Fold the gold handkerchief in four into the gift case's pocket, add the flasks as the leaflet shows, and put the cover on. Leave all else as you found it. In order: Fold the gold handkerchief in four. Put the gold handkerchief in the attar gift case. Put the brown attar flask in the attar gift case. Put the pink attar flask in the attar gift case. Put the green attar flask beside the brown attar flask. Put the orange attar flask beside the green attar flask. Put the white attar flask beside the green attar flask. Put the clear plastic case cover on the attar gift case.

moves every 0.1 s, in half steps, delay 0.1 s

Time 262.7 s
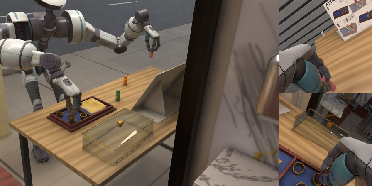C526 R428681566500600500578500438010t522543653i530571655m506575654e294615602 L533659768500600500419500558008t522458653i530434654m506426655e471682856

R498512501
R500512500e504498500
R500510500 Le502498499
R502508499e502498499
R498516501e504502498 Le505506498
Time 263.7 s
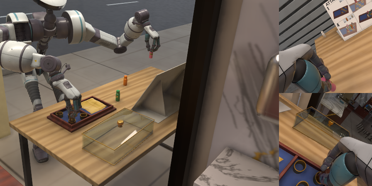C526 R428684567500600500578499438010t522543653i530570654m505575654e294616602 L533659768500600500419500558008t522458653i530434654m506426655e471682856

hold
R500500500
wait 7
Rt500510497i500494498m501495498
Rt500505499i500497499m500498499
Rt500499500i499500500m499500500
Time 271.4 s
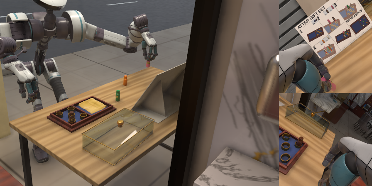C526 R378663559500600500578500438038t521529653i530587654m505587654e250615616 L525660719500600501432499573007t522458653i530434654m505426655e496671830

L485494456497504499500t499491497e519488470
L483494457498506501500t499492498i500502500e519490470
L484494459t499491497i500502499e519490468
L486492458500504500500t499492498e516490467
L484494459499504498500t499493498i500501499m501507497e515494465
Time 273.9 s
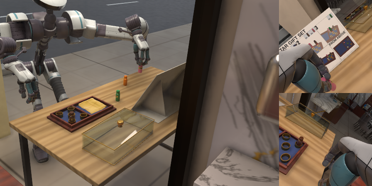C526 R378663559500600500578500438038t521529653i530587654m505587654e250615616 L511655681500600500436500577008t522458653i530434654m506426655e511645806

L502500499500498500500e502488504
L502500499e501488502
Le501492502
L502500499
L500502500500498500500
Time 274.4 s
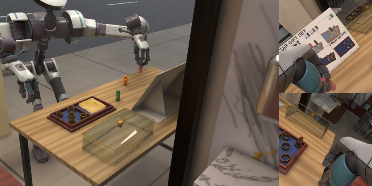C526 R378663559500600500578500438038t521529653i530587654m505587654e250616616 L511655680500600500436500576008t522458653i530434654m506426655e511642807

hold
hold
hold
L493500488
L484500474500502500500
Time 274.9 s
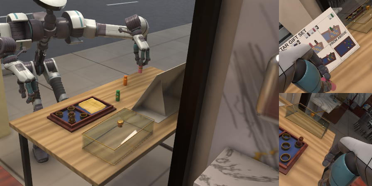C526 R378663559500600500578500438038t521529653i530587654m505587654e250616616 L511655680500600500435500576008t522458653i530434654m506426655e511643806

L472500458e509506452
L463500446
L453500433500502500500
L450502426500504500500
L449500424
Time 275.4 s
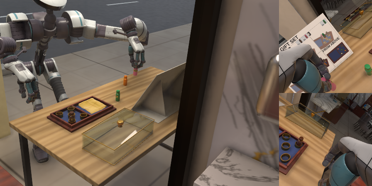C526 R378663559500600500578500438038t521529653i530587654m505587654e250616616 L501655665499600500437500577008t522458653i530434654m506426655e514646787

L450500426499502498500
L447498425499502498500e496506408
L444498424500504500500e494502408
L445498426e491502410
L446502428499502498500e487504412
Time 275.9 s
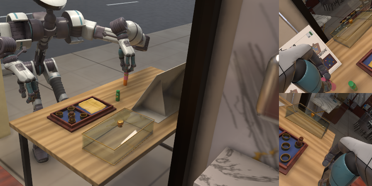C526 R378663559500600500578500438038t521529653i530587654m505587654e250616616 L487655645500600500438499579008t522458653i530434654m506426655e512648763

L445502426499502498500e483502413
L444504424e479504413
L444502424498504501500e475502415
L444504424t498491498e474500417
L445504426
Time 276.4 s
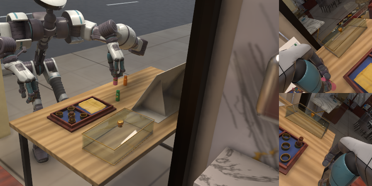C526 R378663559500600500578500438038t521529653i530587654m505587654e250616616 L472656626500600500440500580008t522458653i530434654m506426655e507648740

L448504427499502498500
L446506428499504498500
L443508427t499491497
L444510424498502501500t499490496i500502499m500508496e461494427
L445510426498502501500t499489496i500503499m501509496
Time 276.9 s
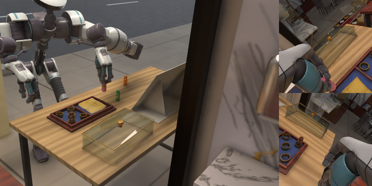C526 R378663559500600500578500438038t521529653i530587654m505587654e250616616 L458658606500600501442499581007t522458653i530434654m506426655e497648719

L447512425
L445516426497502499500
L446522428m500509496e454500440
L450528432499502498500e457502447
L459540446e465512461
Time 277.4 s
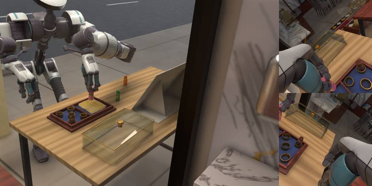C526 R378663559500600500578500438038t521529653i530587654m505587654e250616616 L444663587500600501443500582007t522458653i530435653m505426655e485647702

L470550461e473522475
L482546475498500501500e484522489
L487532486
L496516495
L497506499t499493498i499500500m501507497
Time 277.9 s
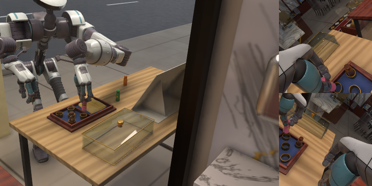C526 R378663559500600500578500438038t521529653i530587654m505587654e250616616 L438672581500600500444500583007t522458653i530435653m505426655e480652698

hold
hold
Li500501500
L502502499
L502504499
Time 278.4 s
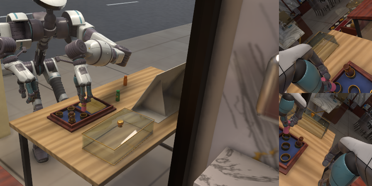C526 R378663559500600500578500438038t521529653i530587654m505587654e250616616 L438672580500600500444500583007t522458653i529434654m506426655e480652698

L499506498
L498508496
L498510496
L498512496
L498512496
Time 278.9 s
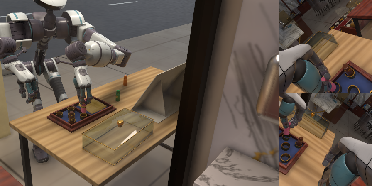C526 R378663559500600500578500438038t521529653i530587654m505587654e250616616 L438675580500600500444500583007t522458653i530434654m506426655e479653698

L501510497
L502508499
L500510500
L498510501
L500512500
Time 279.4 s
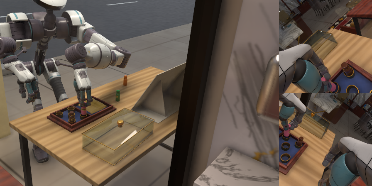C526 R378663559500600500578500438038t521529653i530587654m505587654e250616616 L438678579500600500444500583007t522458653i530434654m506426655e479655698

L502512499
L501512502
L500512500
L500512500
L500514500
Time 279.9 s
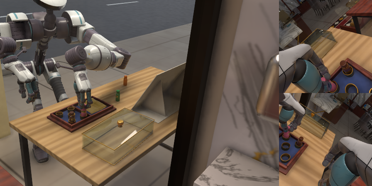C526 R378663559500600500578500438038t521529653i530587654m505587654e250616616 L438681579500600500444500583007t522458653i530434654m506426655e479657698

L498512501
L500512500
L500510500
L501510502
L500500500
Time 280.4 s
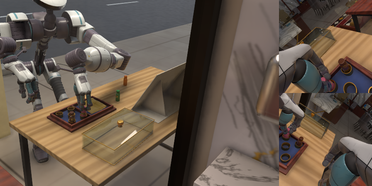C526 R378663559500600500578500438038t521529653i530587654m505587654e250616616 L438683579500600500444500583007t522458653i530434654m506426655e479658699

Lt498491498m501508497
hold
hold
hold
hold
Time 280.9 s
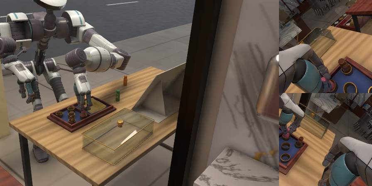C526 R378663559500600500578500438038t521529653i530587654m505587654e250616616 L438683579500600500444500583007t522458653i530434654m506426655e479658699

Lt499492498m500507497
Lt499497499m500503499
Lt500501500i500499500m500499500
hold
Lt500501500
Lt500501500i500498500m500499500
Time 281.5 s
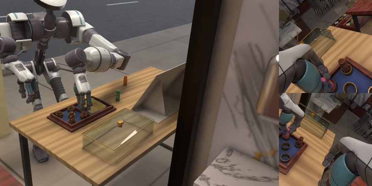C526 R378663559500600500578500438038t521529653i530587654m505587654e250616616 L438683579500600500443500583010t522459653i530434654m506424655e479658699

L500500500t500502500i500497500m500498500
Lt500506499i500490500m500494499
Lt500509499i500485500m500491499
Lt500510500i500484501m500490500
Li500489501m500494500
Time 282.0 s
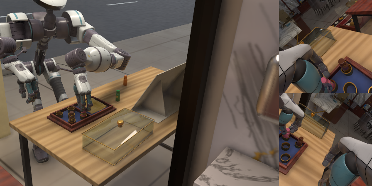C526 R378663559500600500578500438038t521529653i530587654m505587654e250616616 L438683579500600500444500583027t522467653i530421654m506417654e479658699

Lt500503501m500498500
hold
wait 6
L500496500
L500494500
L500484500
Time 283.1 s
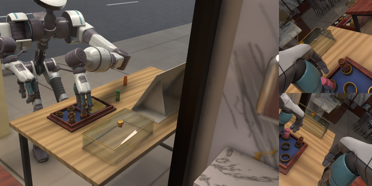C526 R378663559500600500578500438038t521529653i530587654m505587654e250616616 L438683579500600500444500583038t521471654i530414655m506413654e479658699

L500474500
L502462499
L500458500
L500460500
L499466498
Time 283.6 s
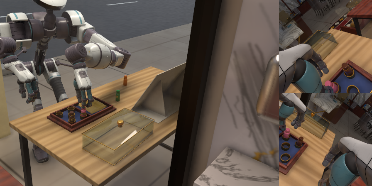C526 R378663559500600500578500438038t521529653i530587654m505587654e250616616 L438675579500600500443500582038t521471654i530414655m506413654e479654697

L500478500
hold
L500500500
hold
Rt500499500i500501500m500501500 L500500500
R506498504t500496500i500503500m500503500 L503490507t500503500i500496500m500497500
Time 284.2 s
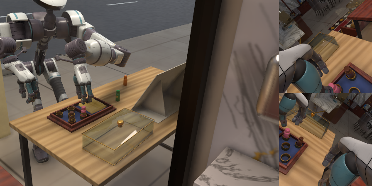C526 R378663559500600500578500438038t521529653i530587654m505587654e250616616 L438671579500600500444500583038t521471654i530414655m506413654e479652696

R512498508 L512478517m500496500e514486511
R523496516 L522462530m500497500e525478522
R530494524 L532452543
R538494531 L547456558
R541496534 L565472572
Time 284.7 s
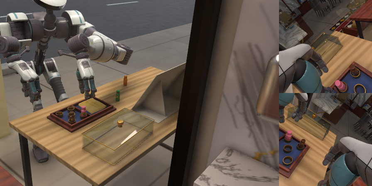C526 R383662563500600500578500438044t521526653i530590654m505590654e254614614 L443662586500600500444500583044t521474654i530410655m506410655e486649703

R544496535 L572486579500498500500e558502577
R547494536 L574492579e555502580
R547494536 L574492579e552502582
R547494536e535482489 L574492579501498502500e548502584
R545498537e535482489 L577492580500496500500e543502588
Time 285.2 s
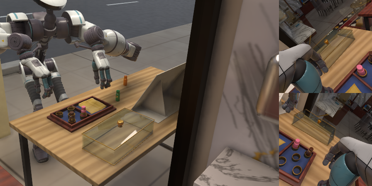C526 R395661572500600500578500438044t521526653i530590654m505590654e262612611 L462659607501600499443501582044t521474654i530410655m506410655e500650725

R545498537 L579492579e540500590
R546498534 L580492581502498499500e537500593
R546500534 L580494581500496500500e533500595
R547498536 L580496581500496500500e530498596
R545500537 L579498579500496500500e525498596
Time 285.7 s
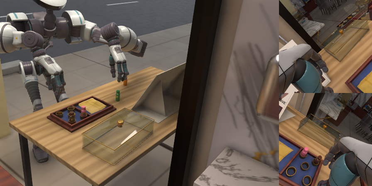C526 R407660582500600500578500438044t521526653i530590654m505590654e272608608 L483657628501600498440503580044t521474654i530410655m506410655e510650750

R544498535 L578498577500496500500e521496596
R544498535 L576496578
R544500535 L579498579500496500500
R547500538e547486492 L582498577
R547500538e548484494 L582502575500496500500
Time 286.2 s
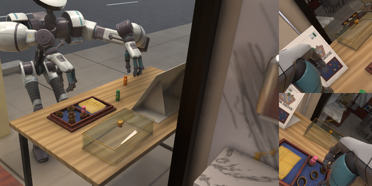C526 R419660591500600500578500438044t521526653i530590654m505590654e283606605 L504656648502600497438503578044t521474654i530410655m506410655e513649775

R546498539e548486494 L583502573e501486591
R543500538e546490495 L582504571499496498500e497484587
R542500536e546488495 L582498571499496498500e493482584
R543502538e547492497 L581500574500496500500e490484581
R543502538e548492499 L583498573500496500500e488482577
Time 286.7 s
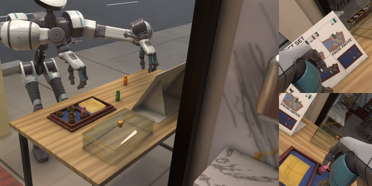C526 R431660601500600500578500438045t521526653i530590654m505590654e296603604 L525656667503600497436504576044t521474654i530410655m506410655e513645798

R543504538e548492499 L584500570499496498500e488482571
R540504537e546492499 L583498568499496498500e487482565
R541502539e548494500 L583500568500496500500e486482561
R541502539e548496500 L586500571500496500500
R541504539e549492502 L587500573499496498500
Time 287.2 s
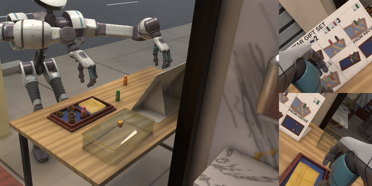C526 R442661611500600500578500438045t521526653i530590654m505590654e308601604 L547656685503600497433504574044t521474654i530410655m506410655e509640815

R541504539 L584502572499496498500
R541504539 L582502571499496498500
R543506538 L583502568499496498500
R543508538e552494508 L586500567
R544508540e552492510 L589500563500498500500
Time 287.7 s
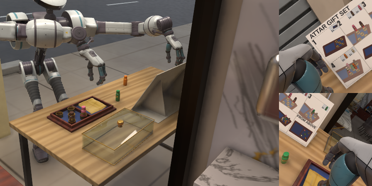C526 R453662621500600500578500438045t521526653i530590654m505590654e322600605 L570657704504600497431505572044t521474654i530410655m506410655e506637826

R544506540e552494510 L596506538
R545504537e553494511 L604512507
R546506534 L603522476
R546508534 L598528459
R546506534 L592526446e526520396
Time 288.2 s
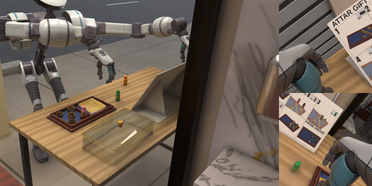C526 R465664631500600500578500438045t521526653i530590654m505590654e336599608 L596660708502600496430504572044t521474654i530410655m506410655e510642811

R541508534e550500515 L585528440e521512390
R539516533e548502514 L582528433
R539524529e545508513 L579530426
R534536522e539518509 L567536429
R528534518e532518508 L556536434
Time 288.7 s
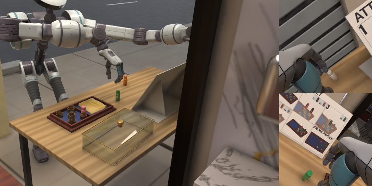C526 R475668639500600500578500438045t521526653i530590654m505590654e349601611 L618667692502600496430504572044t521474654i530410655m506410655e514642778

R522522514e525512507 L541524449
R514516511e518508505 L526518464
R508504508e511502504 L513504479
hold
hold
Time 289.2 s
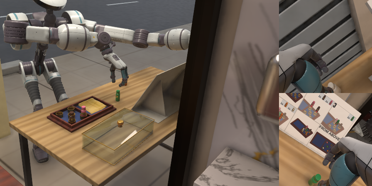C526 R480673642500600500578500438045t521526653i530590654m505590654e353603613 L625673682503600497430504572044t521474654i530410655m506410655e513640763

R500498500 L501500497
hold
hold
R502508499t500502500 L503508501t500497500i500501500m500501500
R504516498t500504500i500497500m500497500 L503516503
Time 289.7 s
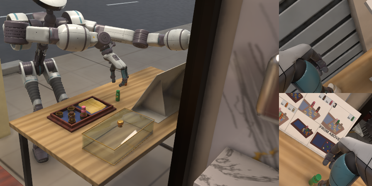C526 R480673642500600500578500438045t521526653i530590654m505590654e353603612 L626673682504600497430505571044t521474654i530410655m506410655e513640763

R504526500t501505499i500498500m501500500 L504526500t500494499i500503500m500502500
R504530500t500501500i500499500 L504530498t500499500i500501500
R502532499m500501500 L502532499t500498500i500501500
R502530499t500503500i500498500m500498500 L502530499t500501500i500501500m500502500
R500532500t500500501i500499500m500499500e504512500 L503532501
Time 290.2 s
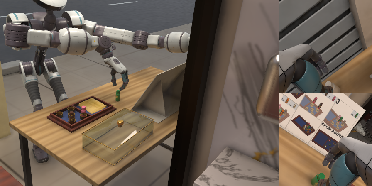C526 R481680642500600500578500438040t521529653i530588654m506590654e354607612 L627680682504600497430505571038t521470653i530412655m506412654e513643762

R502532499t500501500i499500500m500501500e504510500 L500530500
R502526499t500499500i500499500m500498500 L500526500
R502520499 L500518500
R500512500t500499500i500499500 L500512500
hold
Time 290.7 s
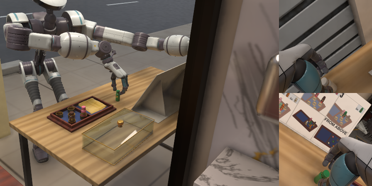C526 R481687642500600500578500438037t521530653i530586654m506587654e355610612 L627687682504600497430505571037t521471653i530413655m506413654e513646763

hold
hold
R498500501t500502500i500499500 L500500504t500499500i500502500m500502500
R496500502t500505500i500496500m500496500 L501500506t500495500i500505500m500505500
Li500505500m500505500
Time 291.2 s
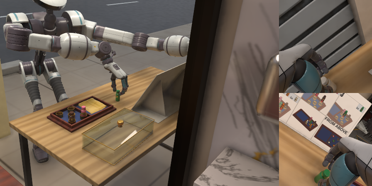C526 R481687642500600500578500438034t521531653i530585654m506586654e355610612 L627687683504600497430505571034t521469653i530415655m506415654e513646763

Rt500505500i500496500m500496500 Lt500496500i500505500m500505500
Rt500504500i500496500m500496500 Lt500496500i500505500m500505500
Rt500504500i500496500m500496500 Li500505500m500505500
Rt500504500i500496500m500496500 Lt500496500i500505500m500505500
Rt500504500i500496500m500496500 Lt500496500i500505500m500505500
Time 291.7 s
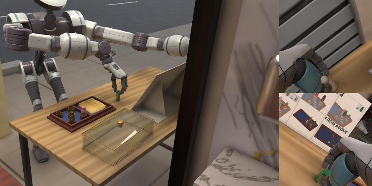C526 R481687642500600500578500438021t522538653i530579654m506579654e355610612 L627686683504600497430505571020t522463653i530423655m506423655e513646763

Rt500504500i500496500m500496500 Lt500496500i500505500m500505500
Rt500504500i500496500m500496500 Lt500496500i500506500m500505500
Rt500504500i500495500m500496500 Lt499500500i500506500m500501500
Rt499500500i501500500m500499500 Lt500499499i500502499m500501499
Rt500505498i500498499 L500502500t500494498i500503498m500502498
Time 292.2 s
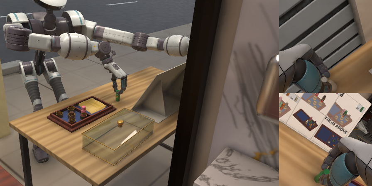C526 R481686642500600500578500438014t522541654i530574655m506575655e355610612 L627686683504600497430505571013t521462654i530429655m506427655e513646763

Rt500509497i500496498m500499499 Lt501489497i500504498m500503498
Rt501513496i499493497m500497498 Lm500503499
Rt501511497i500493498
R501498502 L500498500
R500488500m500496499 L500492500t500492498
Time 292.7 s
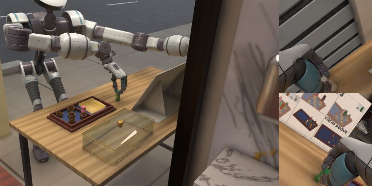C526 R481687642500600500578500438011t522543653i530574654m506575654e355610612 L627687683504600497430505571011t522459653i530429655m505427654e513646763

R500474500 L500484500
R498456501 L500472500
R497442499e493466505 L500462500
R490432493e484458503 L499454503
R483430486e473462499 L498452505
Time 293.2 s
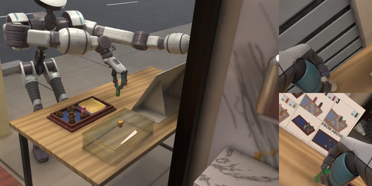C526 R480675642500600500578499438011t522543653i530573654m506575654e353604612 L627679683504600497430505571011t522459653i530429655m505427654e513642763

R469434474e457468491 L490454511
R459448466e446476487 L478464519
R450462452e435484483 L473466527
R442486449e432498480 L469476533t501491498i500506498m501504499e503508571
R443492444e429504479 L469474533t501489497i500507497m501505498
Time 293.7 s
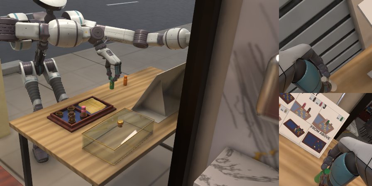C526 R469663632501600499578499438011t522543653i530573654m506575654e338599609 L622669688504600497430505571011t522459653i530429655m506427655e514643775

R442496443e430506481 L465476535
R441500441e429508483 L463480534
R443498440e431506487 L463482534i499506498m500505498
R445502441e433510488 L464486533
R450498441e437508491 L466480532
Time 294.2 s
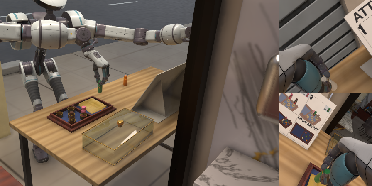C526 R454663617501600500578499438011t522543653i530573654m506575654e320601604 L612664697505600497430505571011t522459653i530429654m506427655e514643792

R448498442e438508493 L464480531
R446500443e438510494 L463484530
R446498438e437508497 L463484530
R444500437e436512498 L460486529
R445498435e438514499 L458486529
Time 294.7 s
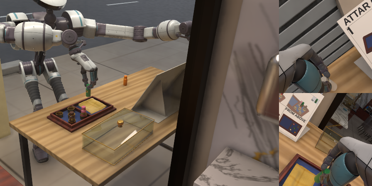C526 R439663601500600500578499438011t522543653i530573654m506575654e303603603 L603660705504600497430505571011t522459653i530429654m506427654e511642807

R447500436e444512501 L458484529
R451512439e450518500 L458486529
R453524444e454522501 L461490526
R462536453e465522500 L465492524
R471544465e471522500 L468496521t501491498i500505499
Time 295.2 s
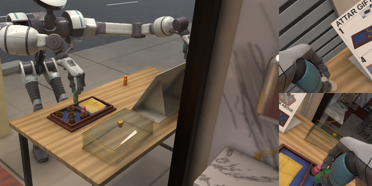C526 R427667586500600500578500438011t522543653i530573654m506575654e290608603 L592657712504600497430505571011t522459653i530429654m506427654e508638820

R482536473 L474496516t501490497i500506498
R488526483 L481498511m500504498
R494514492 Lt500492498i500504499m500504499
R498504496
Rt502509497i499494498m501495498 L500500500
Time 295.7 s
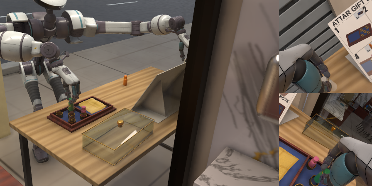C526 R424673582500600500578500438011t522543653i530573654m506575654e287611603 L588656714504600497430505571011t522459653i530429655m505427655e506636825

hold
hold
R500500500
R502502499
R502506499
